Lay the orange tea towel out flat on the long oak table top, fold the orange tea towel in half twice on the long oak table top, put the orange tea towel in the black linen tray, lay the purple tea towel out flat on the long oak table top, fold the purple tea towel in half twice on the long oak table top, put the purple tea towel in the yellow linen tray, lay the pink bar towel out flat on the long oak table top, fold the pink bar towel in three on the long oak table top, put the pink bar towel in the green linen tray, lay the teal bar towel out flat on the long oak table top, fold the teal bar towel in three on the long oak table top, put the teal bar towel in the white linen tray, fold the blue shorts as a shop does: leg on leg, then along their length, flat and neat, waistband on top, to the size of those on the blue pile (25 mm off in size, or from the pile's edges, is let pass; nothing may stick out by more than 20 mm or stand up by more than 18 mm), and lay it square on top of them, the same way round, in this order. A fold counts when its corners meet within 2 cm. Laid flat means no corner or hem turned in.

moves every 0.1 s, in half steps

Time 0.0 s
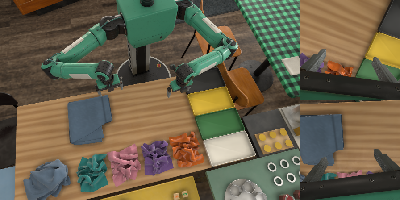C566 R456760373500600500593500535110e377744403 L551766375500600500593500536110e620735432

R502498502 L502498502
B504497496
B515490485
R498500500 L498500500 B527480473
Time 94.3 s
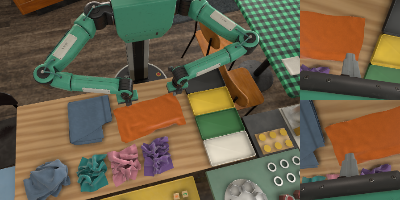C566 R480775363501600499597500523000e387713372 L547776380500600499597500524000e631702416

R516430566 L463432551
R510456541 L479458534
R504484517 L493484513
hold
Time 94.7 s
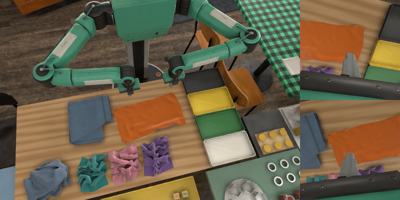C566 R482766372500600500597500523000e389710370 L542767387500600499597500524000e629698415

L500500500
R500498502
hold
hold
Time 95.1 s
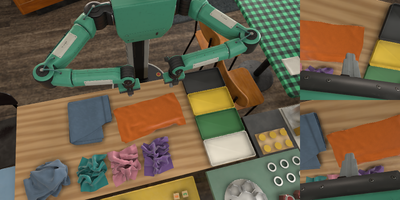C566 R482766372500600500597500523000e389710370 L542767387500600500597500524000e629698415

R502498502
R502498502
hold
hold
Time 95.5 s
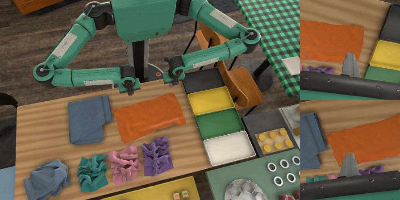C566 R482766372500600500597500523000e389710370 L542767387500600500597500524000e629698415

R500498504500500500540 L500498502500500500540
R500498502500500500540 L500498502500500500540
R500498502500500500540 L500498502500500500540
R500500502500500500540 L500500502500500500540
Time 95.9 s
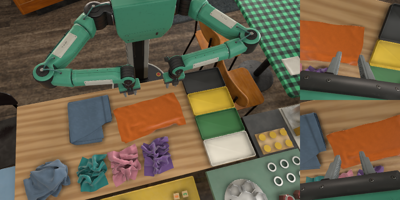C566 R482766372500600500597500523054e389710370 L542767387500600500597500524050e629698415

R500500502500500500540 L500500502500500500540
R500498502500500500540 L500498504500500500540
R500498502500500500526 L500498504500500500531
hold
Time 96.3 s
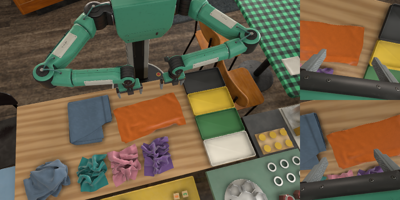C566 R482766372500600500597500523110e389710370 L541767387500600500597500524110e629698415

hold
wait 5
R484534500498500500460e487510509 L507530511500500500460
R464570500498500500460e470524521 L514564517500500500460e509530507
R454584499500500500460 L516580522498500500460
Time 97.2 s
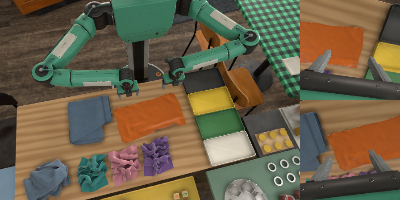C566 R479773372500600500597500523076e386712373 L543774389500600501597500524078e630701415

R454582497500500500460 L514578521498502500460
R456582498500500500460 L516580524500502500460
R456580500498500500462 L520578524500500500461
R456580500 L520578524
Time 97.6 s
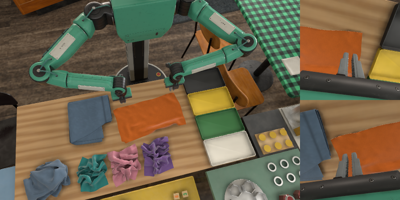C566 R469791371500600500597500523000e378719379 L546791393500600500597500523000e632711418

R458582500 L518578526
R460582498 L514578525
R458580496 L514578523e503540512
R458578498 L516578522e503536512
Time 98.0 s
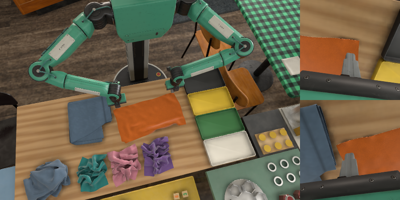C566 R460809370500600500597500523000e373725385 L550809398500600500597500523000e633721421

R462572502 L516570520
R476546504 L511544513
L505514507
hold
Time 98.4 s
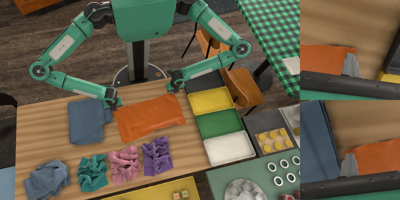C566 R454820370500600499597500523000e370728388 L552819400500600500597500523000e634726423

hold
hold
hold
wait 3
R502510500 L500512502
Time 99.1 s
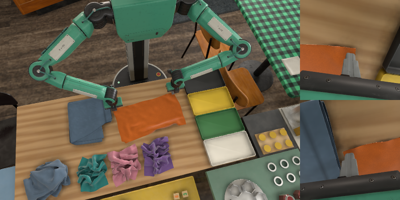C566 R454820370500600499597500523000e370728388 L552819400500600500597500523000e634726423

R504520498500498502500 L500526502
R502524500 L500532504
R502522500 L501528506
R500514502 L501516506
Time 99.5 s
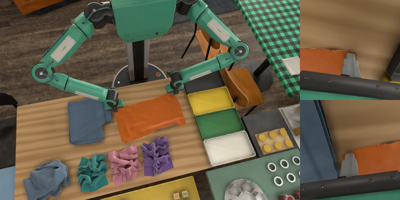C566 R455824369499600499597501524000e372730387 L552824401500600500597500523000e633729423

L502508504
hold
hold
R499504514 L501506512
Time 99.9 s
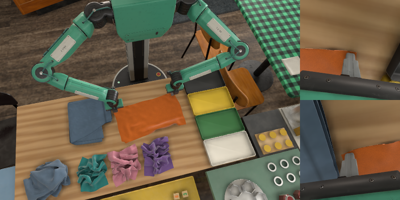C566 R455825369500600499597501524000e373730387 L552824401500600499597500523000e633729423

R499504526 L502506522
R499506534502500500500 L503506528
R496506536 L503506530
R496506538e496500502 L503506530
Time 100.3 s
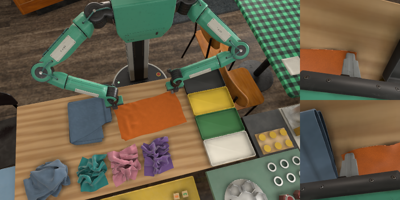C566 R455825375500600499597500524000e371731388 L552824405500600499597500523000e634730425

R496504538 L503506530
R496504536 L503506528
R496504536 L501506528
R498504536 L501506528
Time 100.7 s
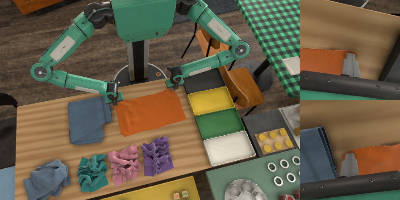C566 R454825382500600499597500524000e370731389 L552824410500600499597500523000e635731427

R498504536 L503506528
R499504534 L503506528
R496506536 L501506528
R496506538 L501506528
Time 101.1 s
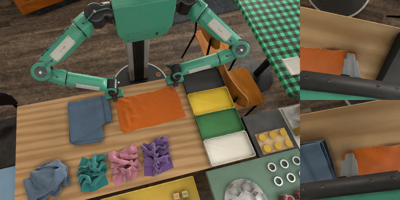C566 R454825388500600499597500524000e369732391 L553824415500600499597500523000e636732429

R496506538 L503506528
R498506536 L503506528
R499506534 L501506526e504502504
R500504524 L502506518
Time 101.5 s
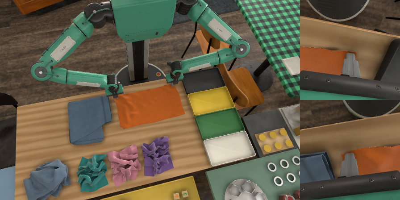C566 R454825395500600499597500524000e369733392 L553824420500600499597500523000e637732430

R499504512
hold
hold
R498494504 L501494506
R498482504 L501482506
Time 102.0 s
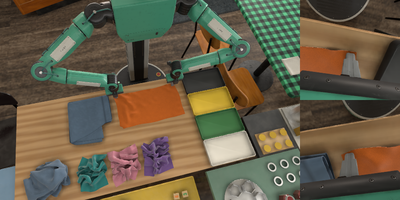C566 R454824395500600500597500524000e368733392 L553824420500600500597500523000e637732430

R500472502 L500474504
R502466498 L498470500
R512458477 L491458473
R525448454 L481446446
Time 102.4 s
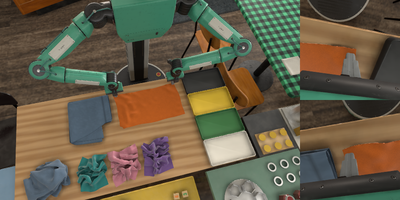C566 R455817393500600500597500524000e368730392 L552817418500600500597500523000e638728429

R530444443 L476442433
R532444445 L476442433
R531444449 L478444436e480458462
R531444449e527474469 L476444435
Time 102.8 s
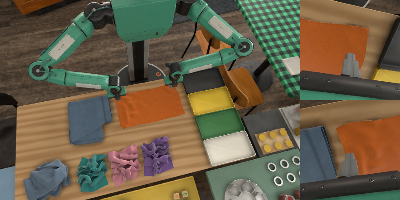C566 R461805381500600500597500524000e372726386 L547805404500600500597500523000e633720421

R533444447e529472467 L479444432
R531444447 L481446432500500502500
R531444449 L481444432
R531440449 L480440434
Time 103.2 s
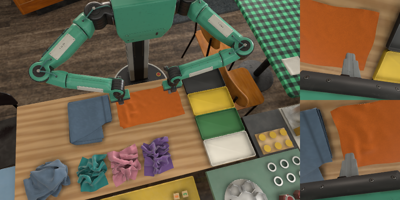C566 R468793369500600500597500524000e377720380 L543793388499600500597501523000e628713414

R531440449 L480440434
R531444453 L484444438
R521466472 L490466463
R509488491 L497488488
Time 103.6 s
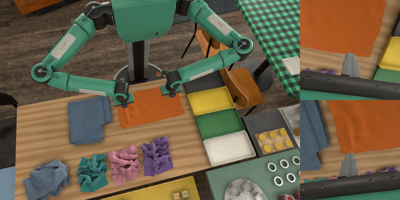C566 R474783360500600500597500524000e383716375 L539783376499600500597501523000e624707410

hold
R500498504
hold
hold
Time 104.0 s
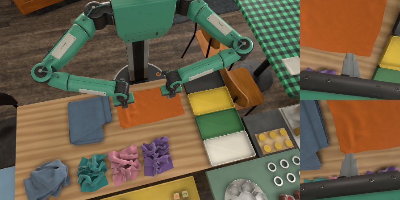C566 R474783360500600500597500524000e383716375 L539783376499600500597501523000e624707410

R500500502 L502500502
R500502502
R500500502 L502500504
hold
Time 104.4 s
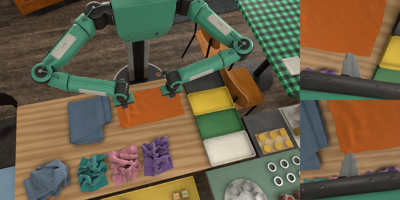C566 R474783359500600500597500524000e383716375 L539783376499600500597501523000e624707410

R500498502
hold
R496514496500500500540
R488540481500500500540
R483560470500502500540
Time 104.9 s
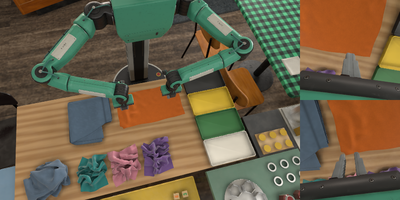C566 R472787357500600500597500524032e382718376 L539783376499600500597501523000e624707410

R483566466498502500528
R485570466498500500500
R485570470
R485568472e508522499
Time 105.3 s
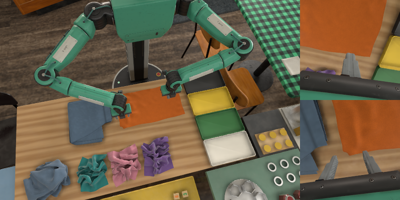C566 R469802350500600500597500523060e383724376 L539783376499600500597501523000e624707410

R483568470e510520499
R488552477
R495524491
hold
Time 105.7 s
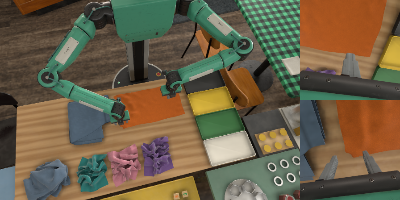C566 R466813345500600500597500523060e384727377 L539783376499600500597501523000e624707410

hold
hold
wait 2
R502496502
hold
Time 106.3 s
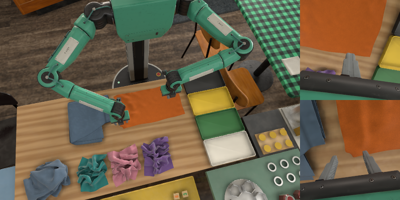C566 R466813345500600500597500523060e384727377 L539783376499600500597501523000e624707410

hold
hold
R532510503500500500496
R562524504
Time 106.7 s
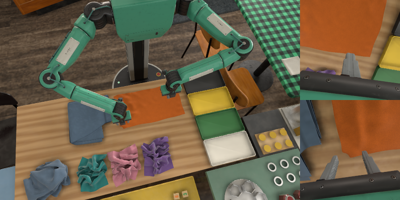C566 R471815345500600500597500523056e386728375 L539783376499600500597501523000e624707410

R578532506
R572532503500500498500
R546518503
R514504503
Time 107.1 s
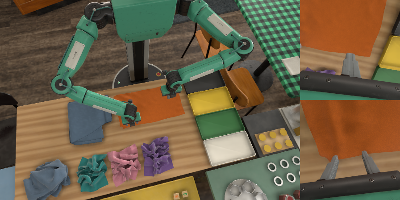C566 R483820345500600500597500523056e398734371 L539783376499600500597501523000e624707410

R500498504
hold
R500500502
R500508502
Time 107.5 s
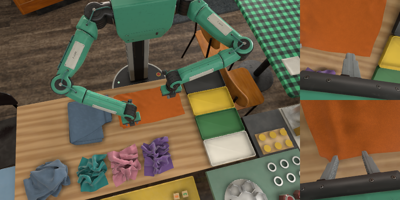C566 R482820346501600500597499523056e398734371 L539783376499600500597501523000e624707410

R500516502
R502520504500500502500
R500518504
R500512504
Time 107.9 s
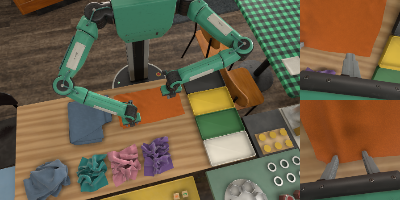C566 R483825346500600500597500523056e399736371 L539783376499600500597501523000e624707410

hold
R500502502
hold
R500502502500500500497
hold
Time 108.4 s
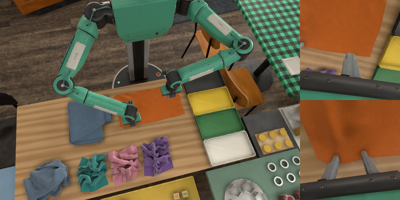C566 R483824346500600500597500523053e399736371 L539783376499600500597501523000e624707410

R500502502500500500497
hold
R500502502500500500497
hold
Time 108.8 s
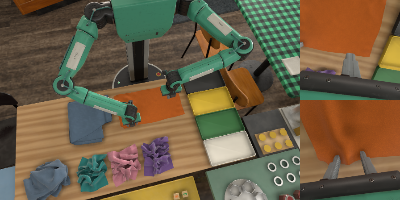C566 R483824346500600500597500523047e399736371 L539783376499600500597501523000e624707410

R498502504500500500497
hold
R500502502500500500497
hold
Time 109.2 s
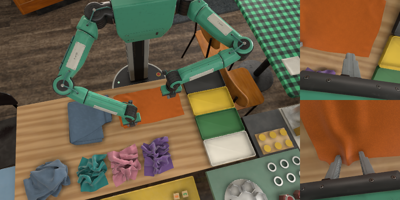C566 R483824346500600500597500523041e399736371 L539783376499600500597501523000e624707410

R500502504500500500497
hold
R498502502500500500497
hold
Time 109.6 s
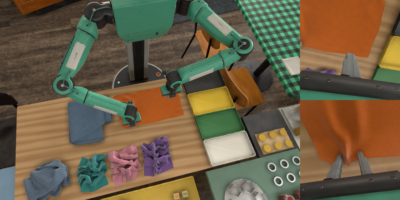C566 R483824346500600500597500523036e399736371 L539783376499600500597501523000e624707410

R500502502500500500497
hold
R500502504500500500497
hold
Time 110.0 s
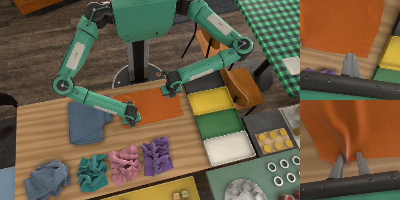C566 R483824346500600500597500523030e399736371 L539783376499600500597501523000e624707410

R498502502500500500497
hold
R500502502500502500497
hold
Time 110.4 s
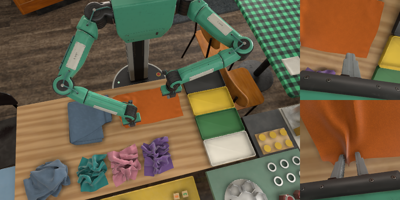C566 R483824346500600500597500523024e399736371 L539783376499600500597501523000e624707410

R500502504500500500497
hold
R498502502500500500497
hold
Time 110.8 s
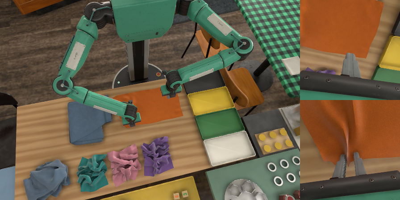C566 R483824346500600499597500523019e399736371 L539783376499600500597501523000e624707410

R498502502500500502497
hold
R500502502500500500497
hold
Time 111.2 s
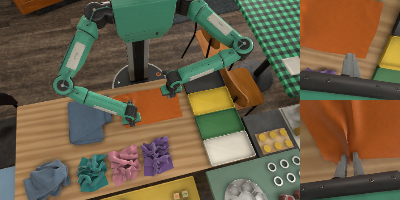C566 R483824346500600499597500523014e399736371 L539783376499600500597501523000e624707410

R500502504500500500497
hold
R500502502500500500497
hold
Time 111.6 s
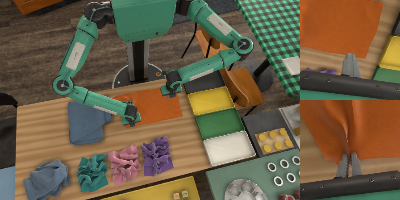C566 R483824346500600499597500523008e399736371 L539783376499600500597501523000e624707410

R500502504500500500497
hold
hold
hold
R500502502500500500497
